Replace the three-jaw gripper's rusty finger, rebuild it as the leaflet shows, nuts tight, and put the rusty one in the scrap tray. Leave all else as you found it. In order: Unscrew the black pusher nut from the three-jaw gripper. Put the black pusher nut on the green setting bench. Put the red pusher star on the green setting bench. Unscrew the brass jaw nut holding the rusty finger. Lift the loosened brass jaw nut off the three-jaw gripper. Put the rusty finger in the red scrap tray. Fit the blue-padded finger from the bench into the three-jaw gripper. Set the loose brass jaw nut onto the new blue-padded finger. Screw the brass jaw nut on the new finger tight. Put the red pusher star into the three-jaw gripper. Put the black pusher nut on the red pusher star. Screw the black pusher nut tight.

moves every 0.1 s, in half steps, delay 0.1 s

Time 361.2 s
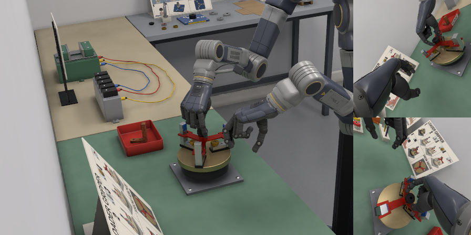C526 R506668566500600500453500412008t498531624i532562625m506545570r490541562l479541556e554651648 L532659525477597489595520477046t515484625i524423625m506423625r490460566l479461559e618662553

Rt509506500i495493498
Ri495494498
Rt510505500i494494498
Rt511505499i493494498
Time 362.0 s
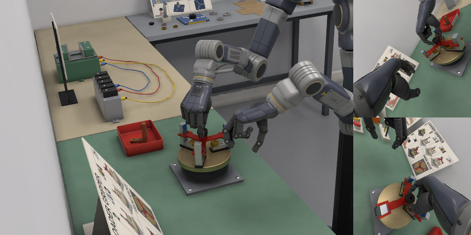C526 R506668566500600500454500411013t507527624i522565626m506545570r490541562l479541556e554651648 L532659525477597489595520477046t515484625i524423625m506423625r490460566l479461559e618662553

hold
Rt504498500i498502500
Rt502496500i499505500
Rt499496500i500504500
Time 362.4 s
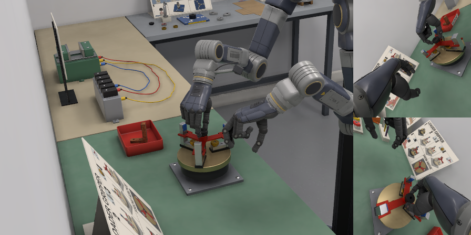C526 R506668567500600500453500411016t515525624i516567625m506545570r490541562l479541556e554651648 L532659525477597489595520477046t515484625i524423625m506423625r490460566l479461559e618662553

Rt493498500i506502500
Rt486502500i512497500
Rt484507500i516493500
Rt488509500i512492500
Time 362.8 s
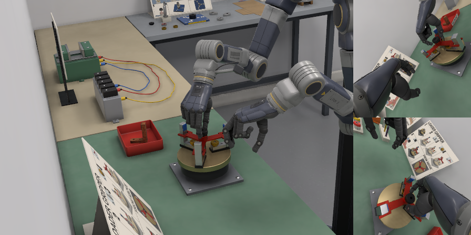C526 R506668566500600500453500411021t509522624i522570626m506545570r490541562l479541556e554651648 L532659525477597489595520477046t515484625i524423625m506423625r490460566l479461559e618662553

Rt496509499i504492499
Rt504510499i496490498
Rt508511499i493489498
Rt509506500i495493498
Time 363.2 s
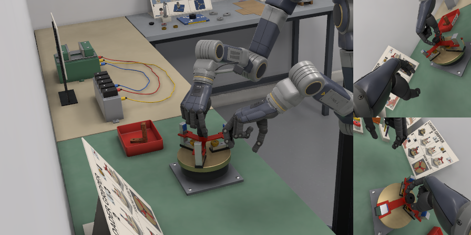C526 R506668566500600500453500412005t499532624i531560625m506545570r490541562l479541556e554651648 L532659525477597489595520477046t515484625i524423625m506423625r490460566l479461559e618662553

Ri495494498
Rt510505499i495494497
Rt511505499i494494498
Rt512505498i493494497
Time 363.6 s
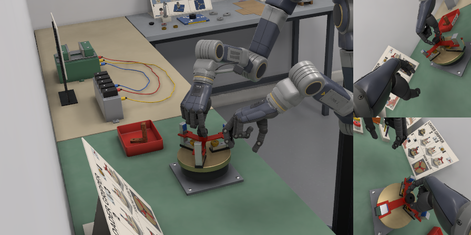C526 R506668566500600500453500411007t501531624i529561625m506545570r490541562l479541556e554651648 L532659525477597489595520477046t515484625i524423625m506423625r490460566l479461559e618662553

Rt512506498i492494497
Rt512508498i492493497
Rt511509498i494492498
Rt510510498i496491498
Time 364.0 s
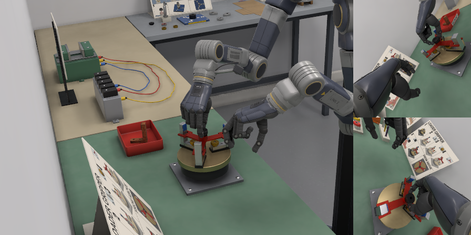C526 R506668566500600500453500411014t509526624i520566625m506545570r490541562l479541556e554651648 L532659525477597489595520477046t515484625i524423625m506423625r490460566l479461559e618662553

Rt505500500i497501500
Rt502496500i498503500
Ri500504500
Rt496497500i504503500
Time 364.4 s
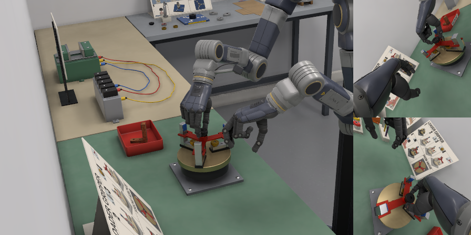C526 R506668567500600500453500411017t515524625i515568626m506545570r490541562l479541556e554651648 L532659525477597489595520477046t515484625i524423625m506423625r490460566l479461559e618662553

Rt490501500i511500500
Rt484505500i515495500
Rt485508499i514492499
Rt492509499i507492499
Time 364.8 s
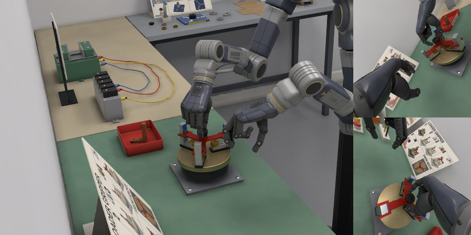C526 R506668566500600500453500411019t505523625i525569626m506545570r490541562l479541556e554651648 L532659525477597489595520477046t515484625i524423625m506423625r490460566l479461559e618662553

Rt501510500i499491499
Rt507511499i494489498
Rt509507500
Rt509505499i495493498
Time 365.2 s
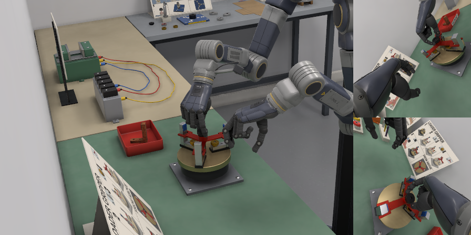C526 R506668566500600500453500412004t499533624i531560625m506545570r490541562l479541556e554651648 L532659525477597489595520477046t515484625i524423625m506423625r490460566l479461559e618662553

Rt509505500i495494498
Rt510505499i494494498
Rt511505499i493495498
Rt512506498i492494497
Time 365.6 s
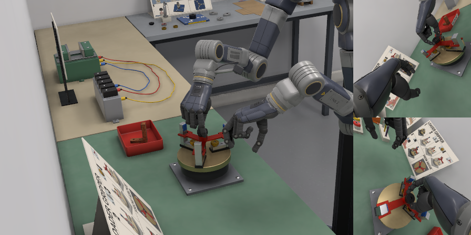C526 R506668566500600500453500411007t501531624i529561626m506545570r490541562l479541556e554651648 L532659525477597489595520477046t515484625i524423625m506423625r490460566l479461559e618662553

Rt512507498i492493497
Rt512508497i494492497
Rt510510497i495491497
Rt506500500i496501500
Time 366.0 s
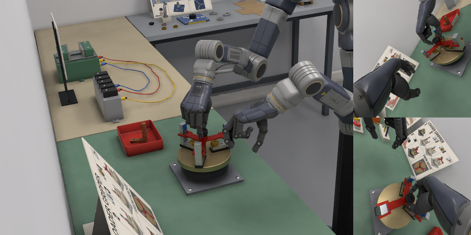C526 R506668566500600500453500411014t510526624i519566626m506545570r490541562l479541556e554651648 L532659525477597489595520477046t515484625i524423625m506423625r490460566l479461559e618662553

Rt504498500i498503500
Rt502496500i499505500
Rt499497500i502503500
Rt492499500i508501500
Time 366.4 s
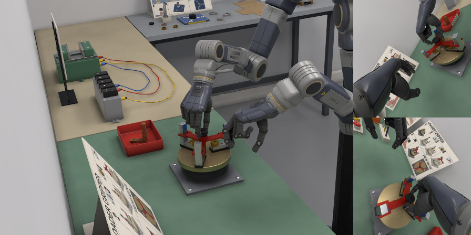C526 R506668567500600500453500411018t516524624i515569626m506545570r490541562l479541556e555651648 L532659525477597489595520477046t515484625i524423625m506423625r490460566l479461559e618662553

Rt485503500i514497500
Rt483507500i515493500
Rt489508500i510492500
Rt498509500i502491499
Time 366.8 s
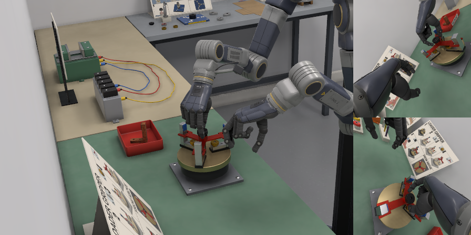C526 R506668566500600500453500412017t502524624i529568626m506545570r490541562l479541556e554651648 L532659525477597489595520477046t515484625i524423625m506423625r490460566l479461559e618662553

Rt506511499i496490498
Rt508511499i494489498
Rt509506499i495493498
Ri495494498
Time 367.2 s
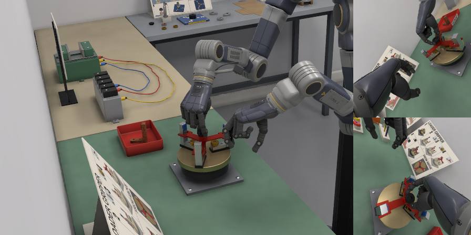C526 R506668567500600500453501412004t500533624i531560625m506545570r490541562l479541556e554651648 L532659525477597489595520477046t515484625i524423625m506423625r490460566l479461559e618662553

Rt510505499i494494497
Rt510505499i493495497
Rt511506498i492494497
Rt512506498i492494497
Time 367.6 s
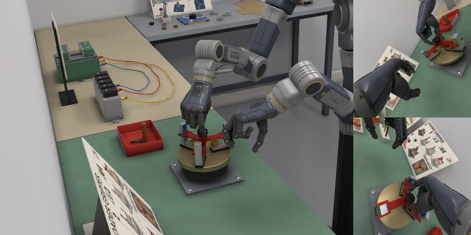C526 R506668566500600500454500411009t503530624i527562625m506545570r490541562l479541556e554651648 L532659525477597489595520477046t515484625i524423625m506423625r490460566l479461559e618662553

Rt512507498i493493498
Rt512509498i494492498
R501498504t511510498
Rt507508498i498493498
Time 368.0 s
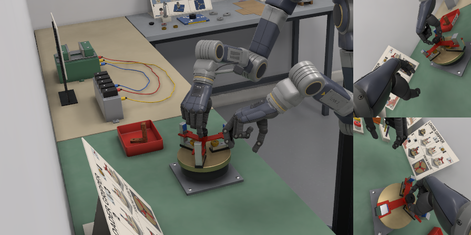C526 R506668566500600500454500411014t509526624i518566626m506545570r490541562l479541556e555651648 L532659525477597489595520477046t515484625i524423625m506423625r490460566l479461559e618662553

Rt506501499i499499499
Rt504495500i499504500
Rt504495500i499505500
hold
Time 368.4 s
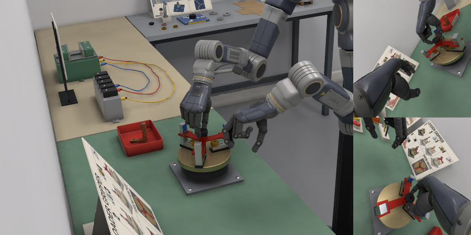C526 R506668567500600500454500411017t514525624i515568625m506545570r490541562l479541556e555651648 L532659525477597489595520477046t515484625i524423625m506423625r490460566l479461559e618662554

hold
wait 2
Rm500500501r500500501
Rt499500501m500500502r500499503l500499502
Rl500498503
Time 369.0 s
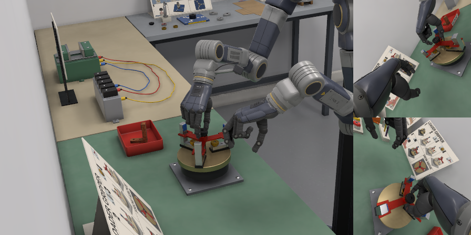C526 R506668567500600500453500412022t516521624i515572626m506545571r490541563l479541557e555651648 L532659525477597489595520477046t515484625i524423625m506423625r490460566l479461559e618662553

Rt499504501i500494500m500499503r500499503
Rt500505500
Rt500506500i500494500
Rt500506500i500498500
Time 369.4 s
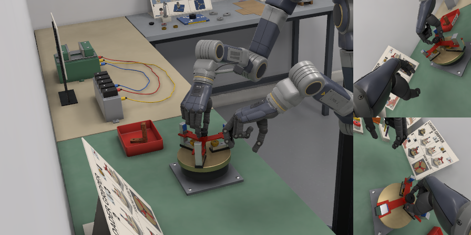C526 R506668567500600500453500412016t515525625i514568626m507543574r490540566l478539559e555651648 L532659525477597489595520477046t515484625i524423625m506423625r490460566l479461559e618662553

Rt500505499i501494499
Rt501508497i502490497m500500497r500500497l501501498
Rt501509497i502489497
Rt501510498i502488497m500500497r500500497l501501497
Rt500510498i501489498m500500497r500500497
Rm500500497l500500498
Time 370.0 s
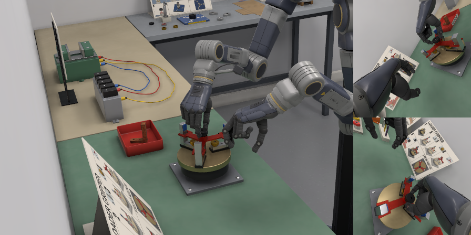C526 R506668566500600500453500412015t515525624i515566625m507543571r490540563l479540557e555651648 L532659525477597489595520477046t515484625i524423625m506423625r490460566l479461559e618662553

Rm500500497r500500497l500500498
hold
Rm500500497r500501497l500501498
hold
Rm500500497r500501497l500501498
